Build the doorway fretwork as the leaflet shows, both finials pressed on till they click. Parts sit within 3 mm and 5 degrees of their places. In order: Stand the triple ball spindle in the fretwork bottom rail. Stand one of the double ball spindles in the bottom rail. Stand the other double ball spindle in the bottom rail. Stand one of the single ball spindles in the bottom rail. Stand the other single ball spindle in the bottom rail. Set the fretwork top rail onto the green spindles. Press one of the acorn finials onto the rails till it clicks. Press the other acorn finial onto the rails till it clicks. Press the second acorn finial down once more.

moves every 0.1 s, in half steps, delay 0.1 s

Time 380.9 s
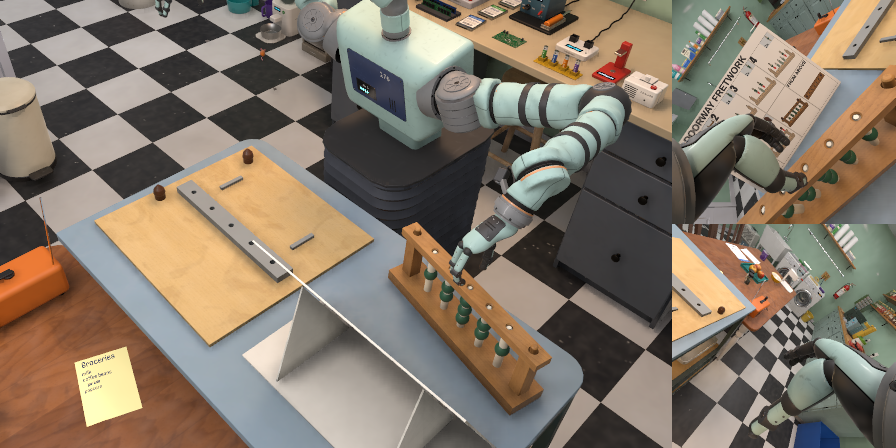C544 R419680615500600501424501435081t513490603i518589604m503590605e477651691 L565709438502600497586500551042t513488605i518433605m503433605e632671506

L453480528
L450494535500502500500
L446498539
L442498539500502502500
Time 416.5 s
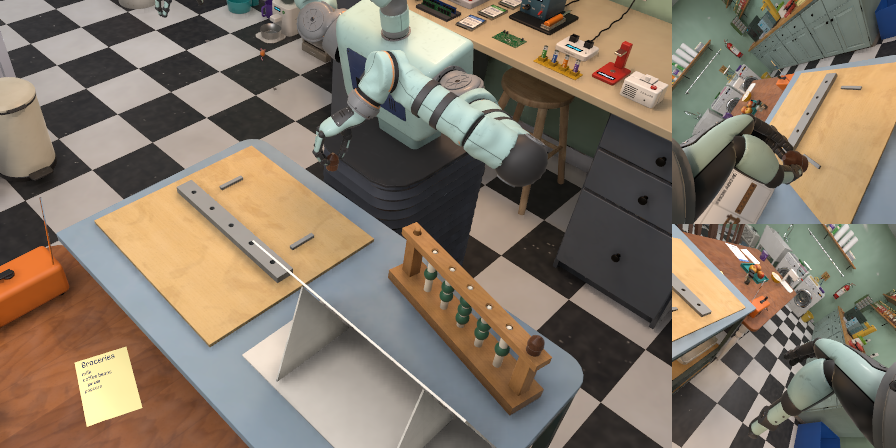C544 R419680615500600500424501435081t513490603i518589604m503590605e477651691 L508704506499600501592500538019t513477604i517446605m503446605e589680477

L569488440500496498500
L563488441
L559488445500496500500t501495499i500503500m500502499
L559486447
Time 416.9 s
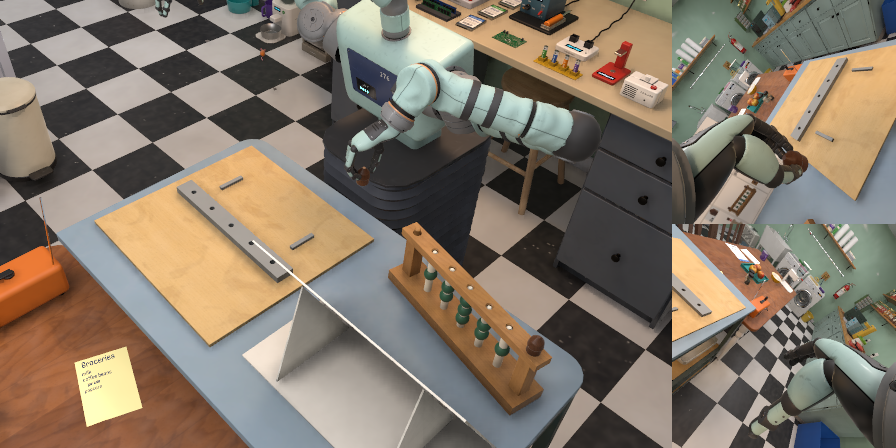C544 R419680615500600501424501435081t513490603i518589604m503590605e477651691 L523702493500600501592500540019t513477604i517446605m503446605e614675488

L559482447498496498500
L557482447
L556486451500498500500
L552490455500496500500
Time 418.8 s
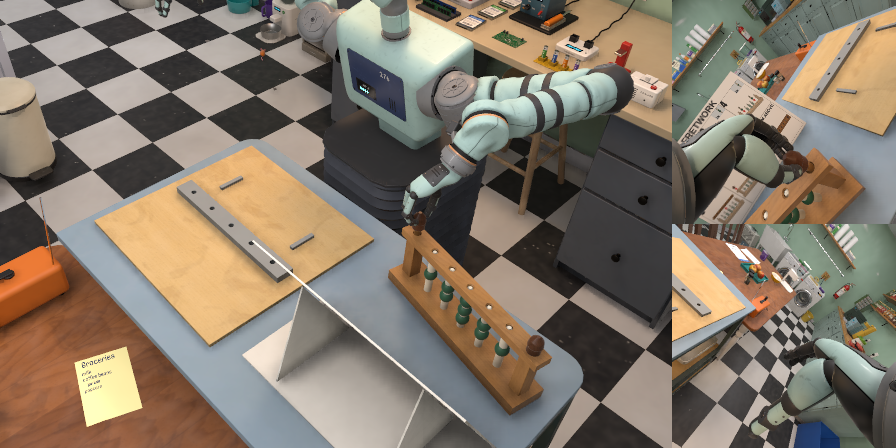C544 R419680615500600501424501435081t513490603i518589604m503590605e477651691 L546708470500600501589500545018t513477604i517446606m503446605e633665512

hold
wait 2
L502498504
L502500504
L502500504
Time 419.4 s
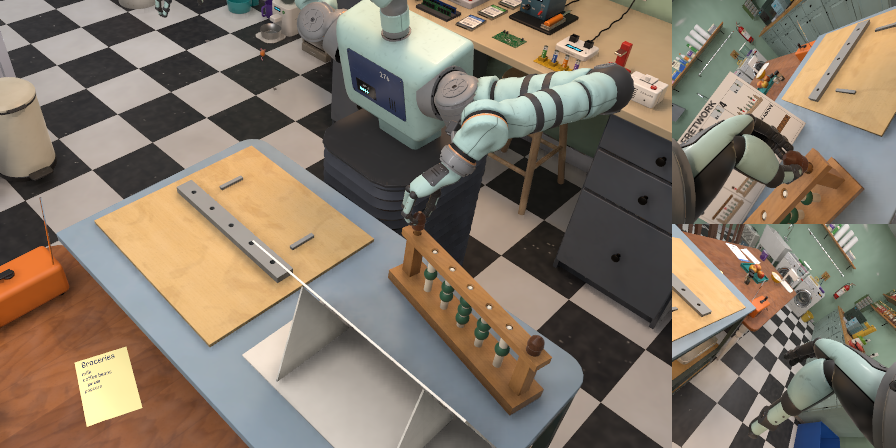C544 R419680615500600501424501435081t513490603i518589604m503590605e477651691 L546709470500600501589500545018t513477604i517446606m503446605e633665512

L502500502
hold
L502498502
hold
Lt499496499
L502498502
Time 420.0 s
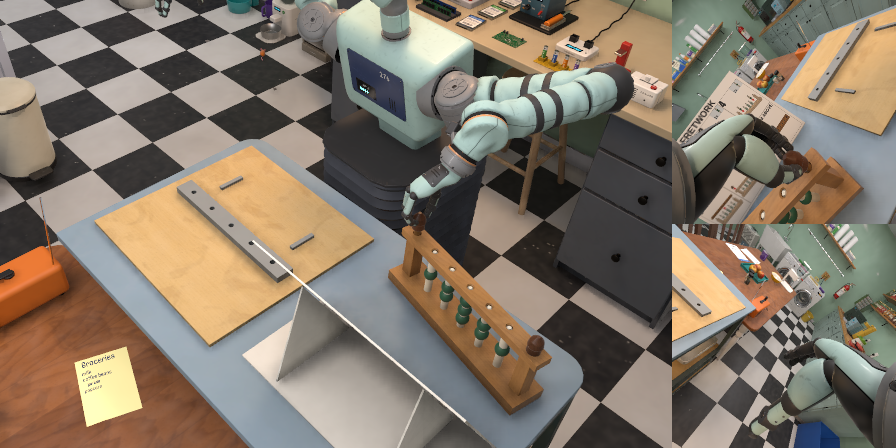C544 R419680615500600501424501435081t513490603i518589604m503590605e477651691 L546709470500600501589500545018t513477604i517446606m503446605e633665513

L502500502
L502502502
L502502502
L502502502
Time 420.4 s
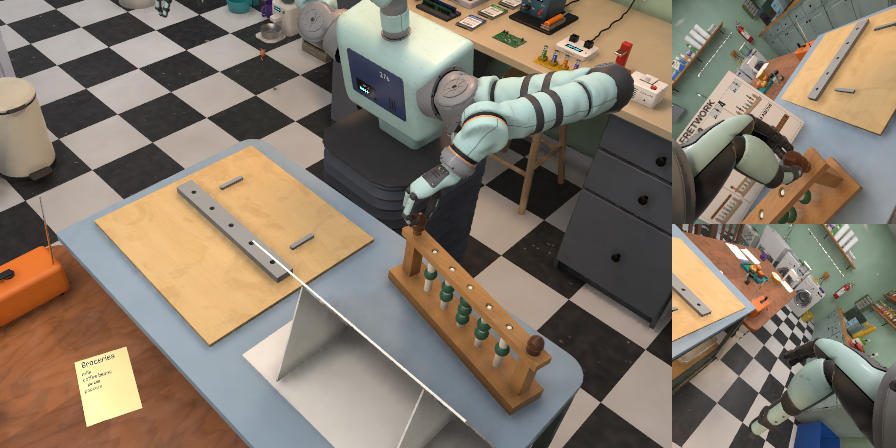C544 R419680615500600501424501435081t513490603i518589604m503590605e477651691 L546710470500600501589500545019t512477604i517446606m503446605e633665513

hold
L500500502
L502500502
L502502502
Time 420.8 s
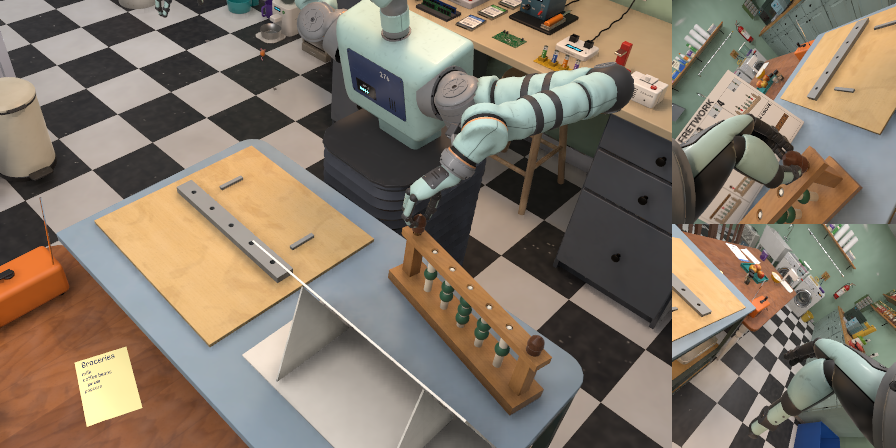C544 R419680615500600501424501435081t513490603i518589604m503590605e477651691 L546710471500600501589500545019t512477604i517446606m503446605e633665513

L502500504t501495499i500503499m500501500
L502500504
Lt501494499i500504499m500502500
hold
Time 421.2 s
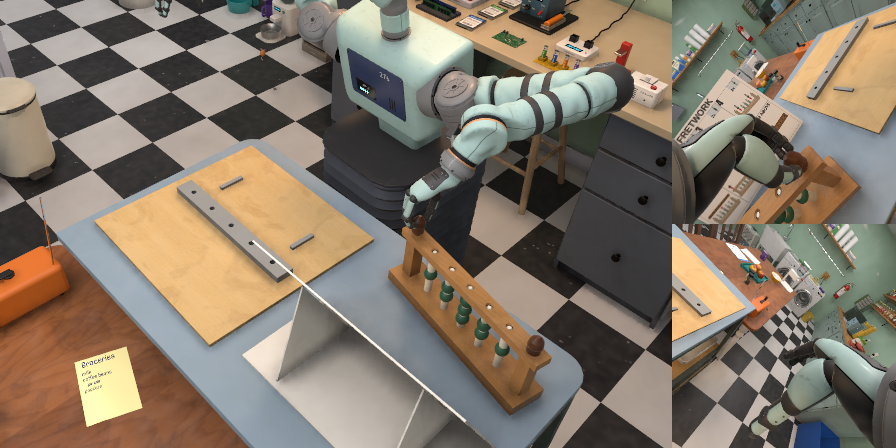C544 R419680615500600501424501435081t513490603i518589604m503590605e477651691 L546711471500600500589500545018t512477604i518446606m503446605e634665513

hold
Lt502491498i500507498m500504499
L502498500t502484495i500511496m500506497
L500498498t502482494i499513495m500507497
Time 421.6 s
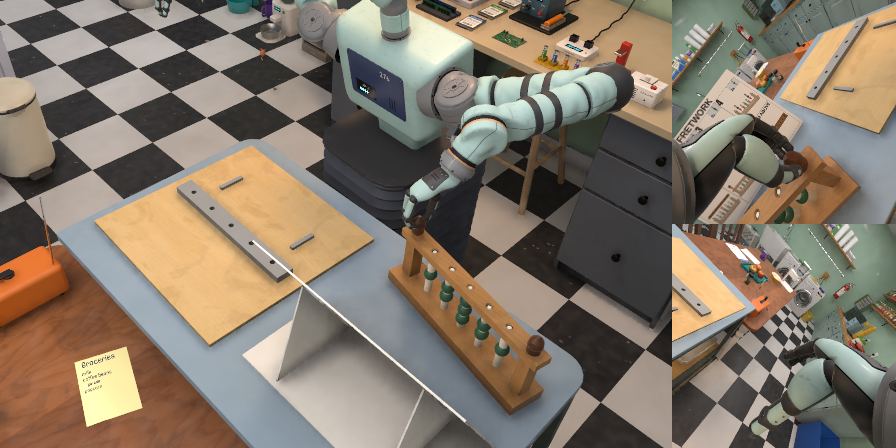C544 R419680615500600501424501435081t513490603i518589604m503590605e477651691 L546711471500600501589500545017t512476604i518446606m503446605e634665513

Lt502482494m501507497
L500500500
Lt501491497i500506498m501505498
L502506498t500496499i500502500m500503499
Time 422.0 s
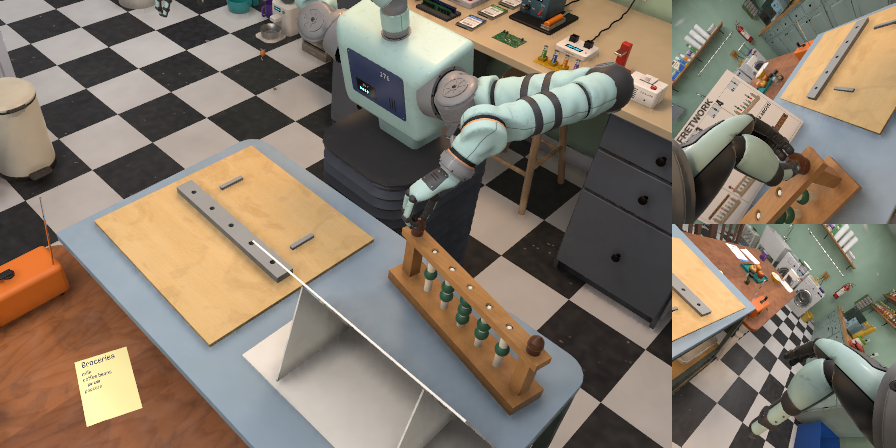C544 R419680616500600501424501435081t513490603i518589604m503590605e477651691 L546711471499600500589500545010t513472603i517450604m503448604e633665513

Lt499498500i500501500
L502498500
hold
Lt500496499m500502499
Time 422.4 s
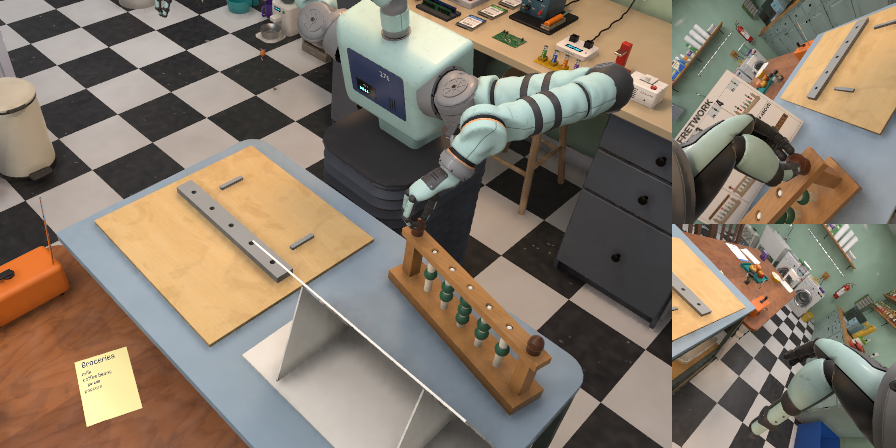C544 R419681615500600501424501435081t513490603i518589604m503590605e476651691 L546711470500600500589500545012t513474604i518450604m503449604e633665512

L502500500i500500501m500501500
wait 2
L502498500i500501499
hold
Lt500495499i500502499m500503499
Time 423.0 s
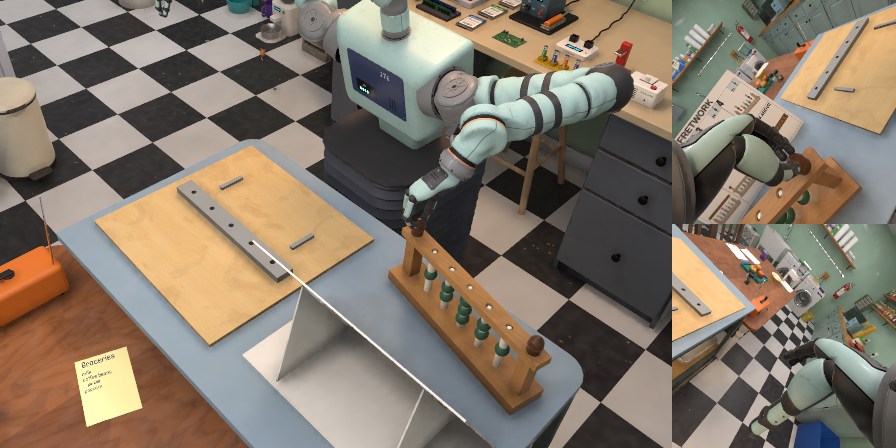C544 R419680615500600501424501435081t513490603i518589604m503590605e477651691 L546711470500600501589500545011t513474604i518450605m503449604e633665512

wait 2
Lt499495499
hold
Lm501503499
hold
Lt500497499i500501500m500502499
Lt500499500i500501500m500501500
Lt500501500i500499500m499499500
Lt500502500i500498500m500498500
L502498502t500502500i500497500m500497500
Lt500503500i500497500m500497500
Lt500507500i500493500m500493500
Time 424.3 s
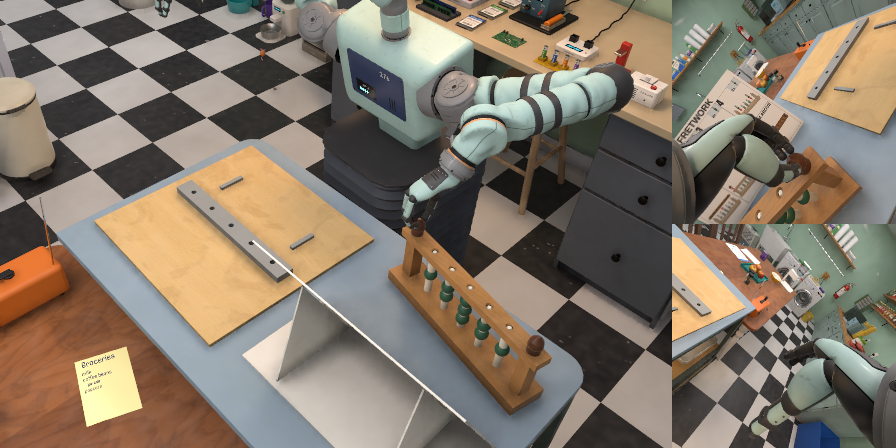C544 R419680615500600501424501435081t513490603i518589604m503590605e477651691 L546711470500600501589500545016t513476604i518448605m503447605e633665513

Li500493500m500493500
Lt500504500i500494500
hold
hold
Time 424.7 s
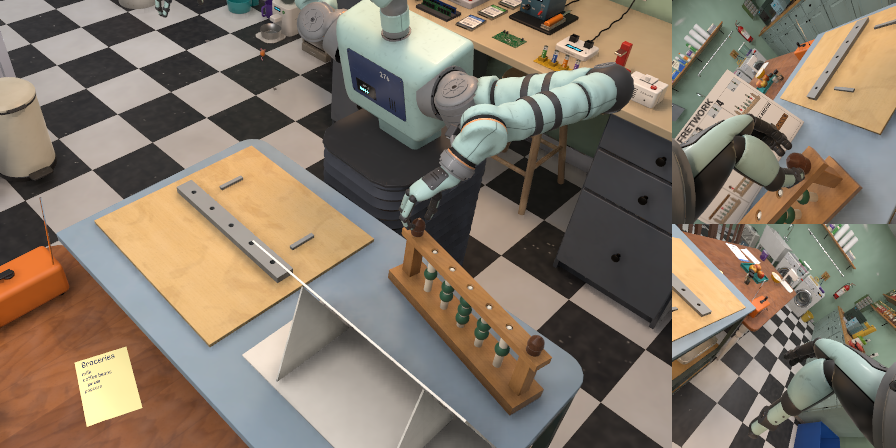C544 R419680615500600501424501435081t513490603i518589604m503590605e477651691 L546711470500600501589500545029t513482604i518441605m503440605e633665513

hold
L502500500
L502504500
L502508502
L502510502
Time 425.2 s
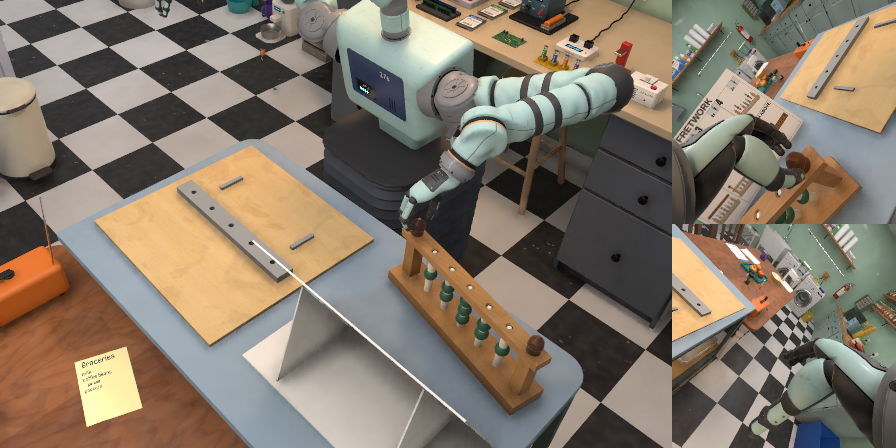C544 R419680615500600501424501435081t513490603i518589604m503590605e477651691 L546712470500600501589500545030t513482604i518440605m503440605e633665513

L504508500
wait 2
Lt500499500
Lt500495500i500505500m500506500
Li500509500m500510500
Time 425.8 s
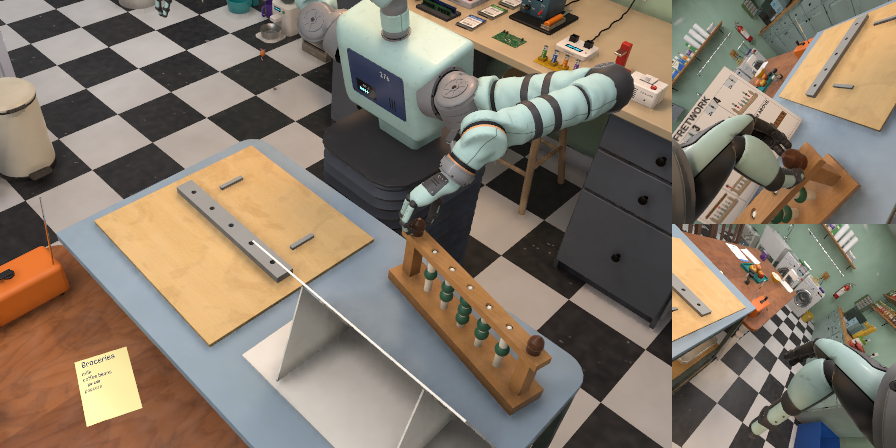C544 R419680615500600501424501435081t513490603i518589604m503590605e477651691 L547714470500600501589500545029t513482604i518440605m503440605e633665513

Lt500496500m500504500
Lt500499500i500497500m500504500
Lt500496499i499501499m501500500
Lt500491498i499505499m501501500
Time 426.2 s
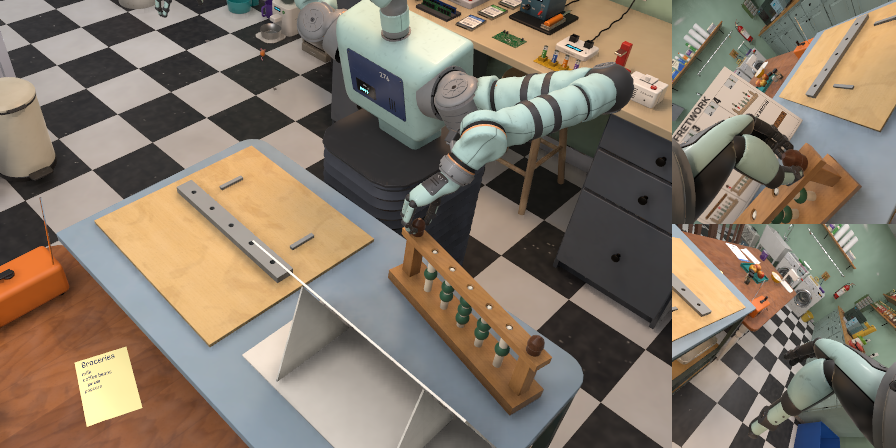C544 R419680615500600501424501435081t513490603i518589604m503590605e477651691 L546714470500600501589500545021t513479605i518444605m503446605e633665513

Lt501490498i499507499m500502499
Lt500492498i500505499
Lt500491498i500506498m500504498
hold
Lt501491498
hold
Lt501490497i500507498
hold
L500498502
Lt501489497
L500496504
hold
Lt501488497i499508498
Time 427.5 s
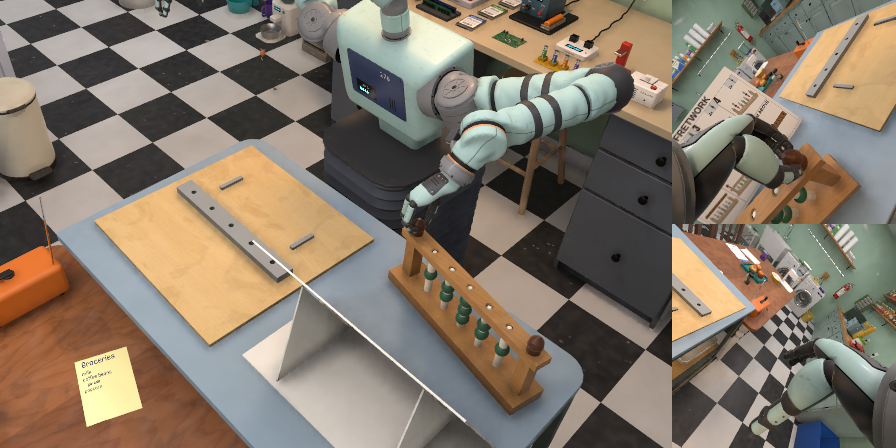C544 R419680615500600501424501435081t513490603i518589604m503590605e477651691 L546714470500600501589500545018t513477604i518445605m503447604e633665513

Lt501487497m500504499
hold
hold
L500496502
L500494500
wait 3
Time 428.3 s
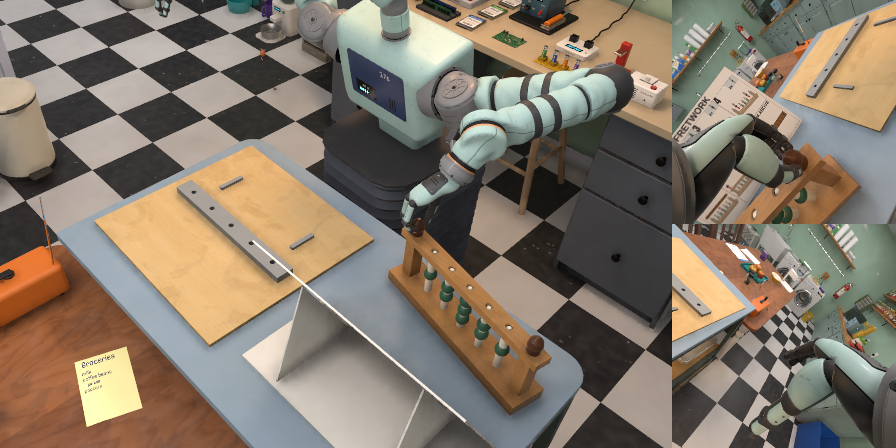C544 R419680615500600501424501435081t513490603i518589604m503590605e477651691 L546713470500600501589500545019t513477604i518445605m503447605e633665513

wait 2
Lt501494498i500504499m500502499
Lt500501500i500501500m500501500
Li500499500m500499500
Lt500501500i500498500m500498500
Lt500501500i500497500m500497500
Lt500502500i500497500m500496500
Lt500508500i500491500m500490500
Lt500510500i500490500m500488500
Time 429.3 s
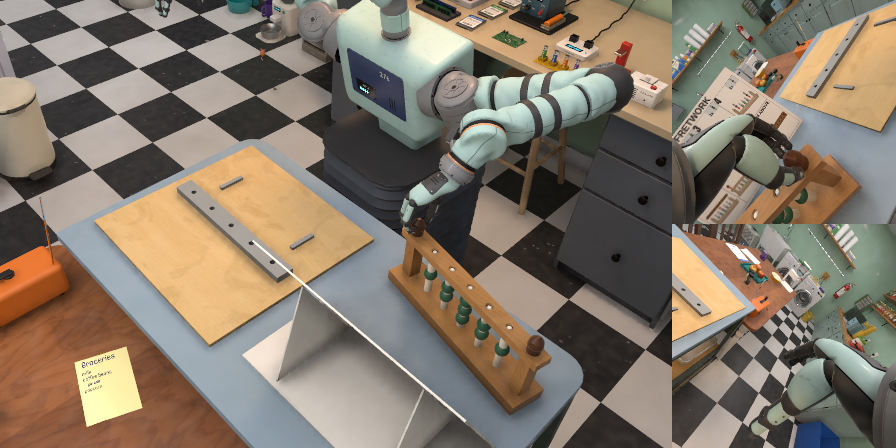C544 R419680615500600501424501435081t513490603i518589604m503590605e477651691 L546713470500600501589500545025t513480605i518441605m503443605e633665513

Li500493500
Lt500504500m501496500
Lt500501500
hold
hold
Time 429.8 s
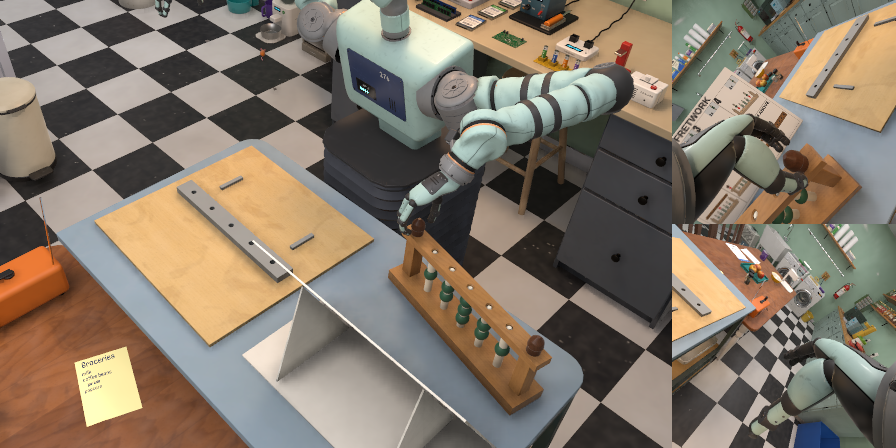C544 R419680615500600501424501435081t513490603i518589604m503590605e477651691 L546713470500600501589500545044t513489605i518433605m504433605e633665513

hold
L500484502t500505500i500494500m500494500
L500470502t500511500i500489500m500489500
L502458500t500512500i500488500m500488500
L502450502
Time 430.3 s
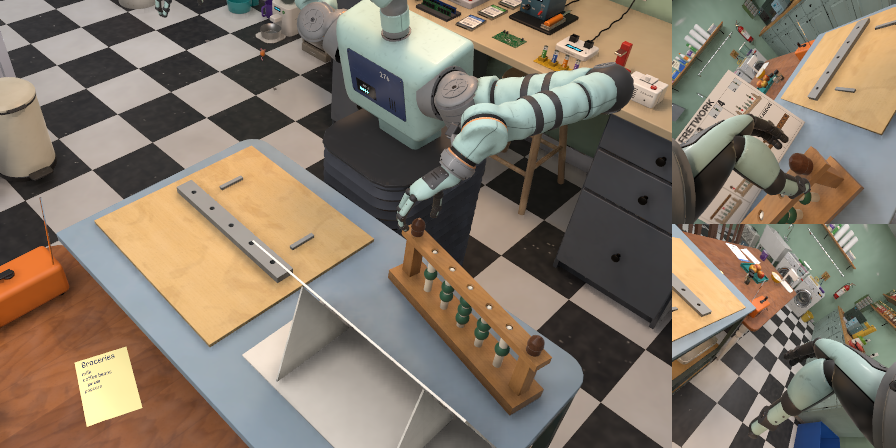C544 R419680615500600501424501435081t513490603i518589604m503590605e477651691 L546709470500600501589500545058t513496605i518425605m504425605e633665513

L498440508
L493438516
L486446533500498500500
L478456547
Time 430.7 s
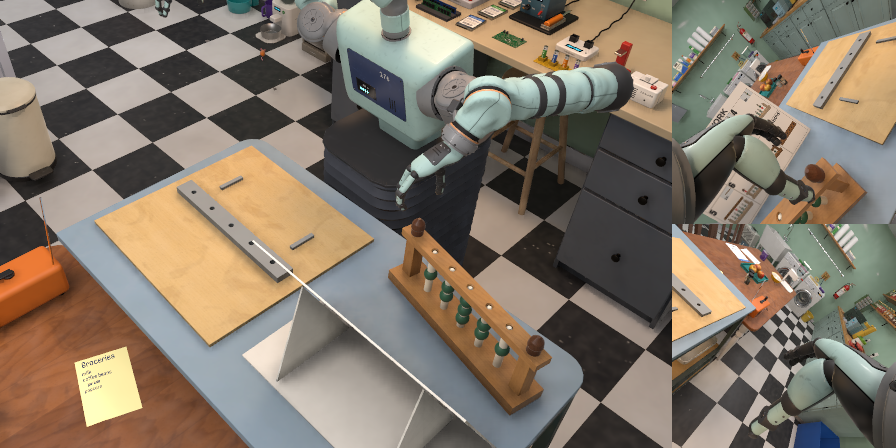C544 R419680615500600501424501435081t513490603i518589604m503590605e477651691 L545697472500600500589500545070t513502605i518420605m504420605e633664512

L475464559
L473470563e489500485
L473474563
L473478561
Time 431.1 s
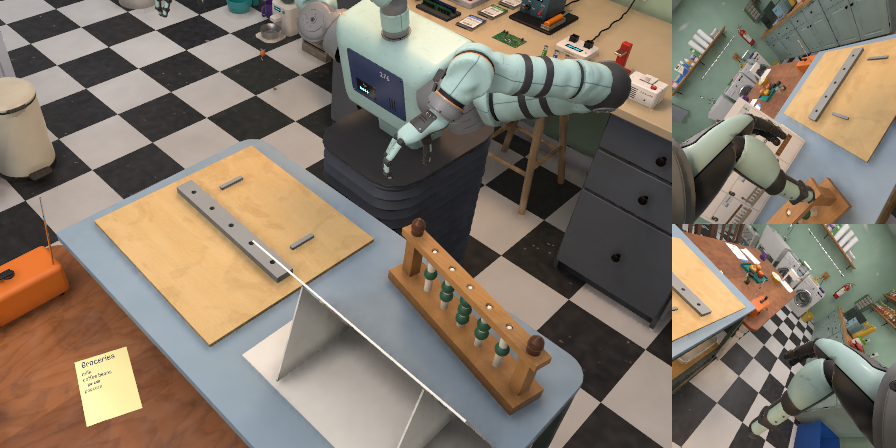C544 R419680615500600501424501435081t513490603i518589604m503590605e477651691 L539689485500600500589500546070t513502605i518420605m504420605e631663511

L475482557
L479484551
L484484541
L491486528
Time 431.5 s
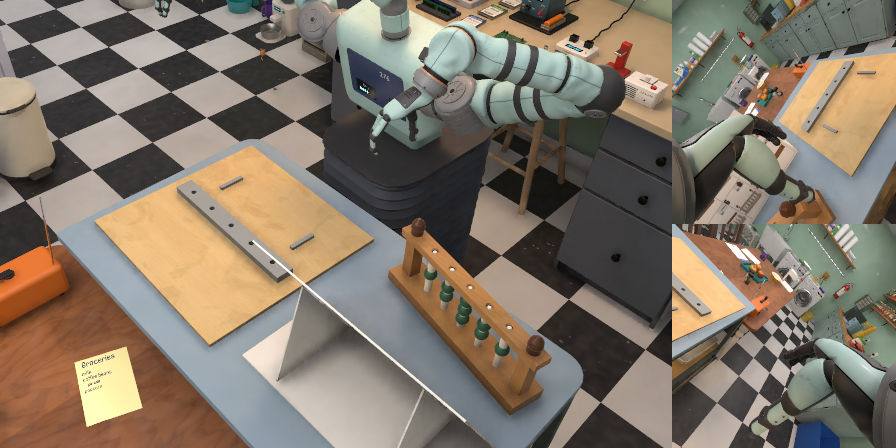C544 R419680615500600501424501435081t513490603i518589604m503590605e477651691 L534686497500600500589500546070t513502605i518420605m504420605e627663506

L497492516e489504487
L500496506500500500500
hold
hold
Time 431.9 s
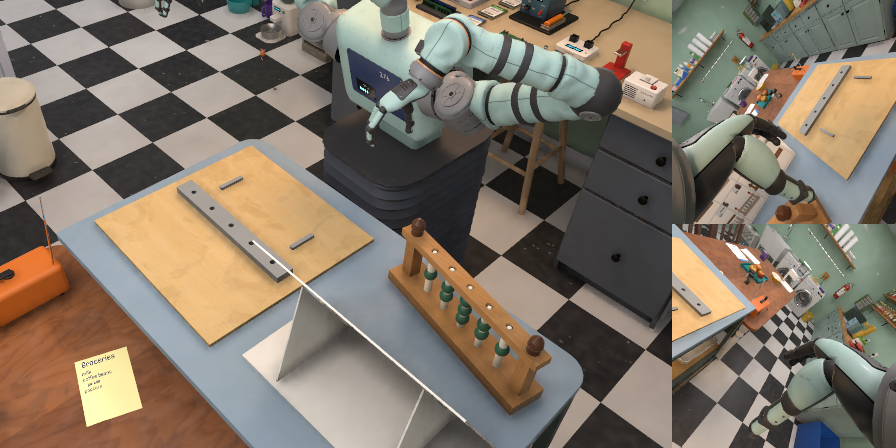C544 R419680615500600501424501435081t513490603i518589604m503590605e477651691 L533685500500600500589500546070t513502605i518420605m504420605e624663504

hold
hold
hold
hold
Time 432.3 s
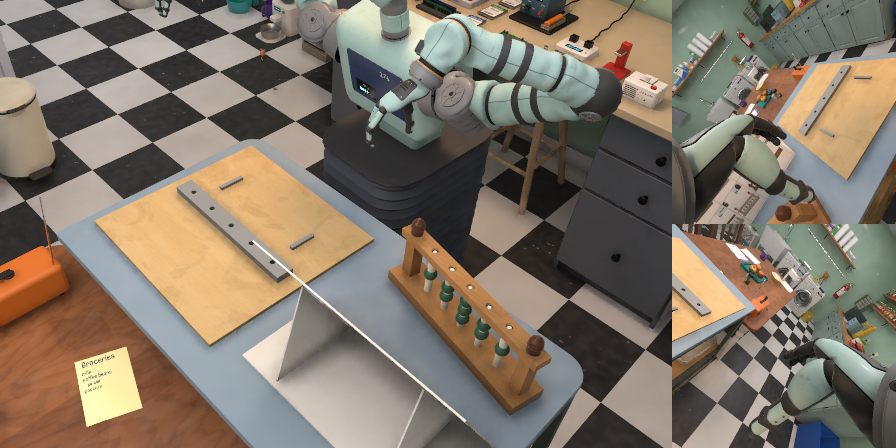C544 R419680615500600501424501435081t513490603i518589604m503590605e477651691 L533685500500600500589500546070t513502605i518420605m504420605e624663504

hold
hold
hold
hold
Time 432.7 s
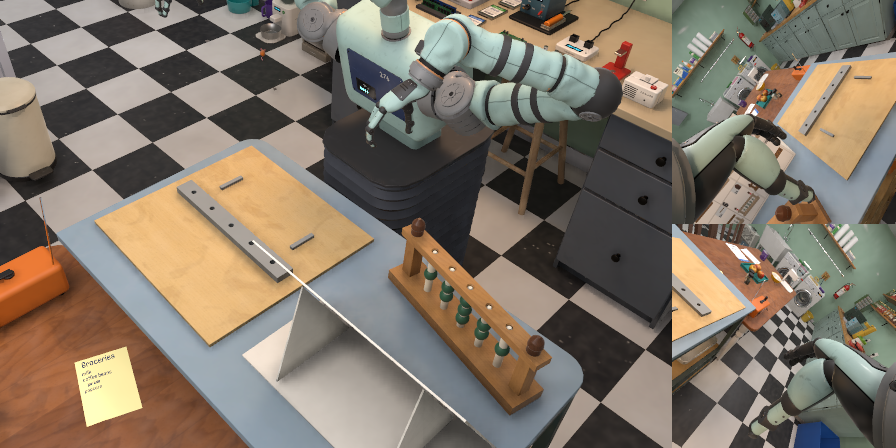C544 R419680615500600501424501435081t513490603i518589604m503590605e477651691 L533685500500600500589500546070t513502605i518420605m504420605e624663504

done
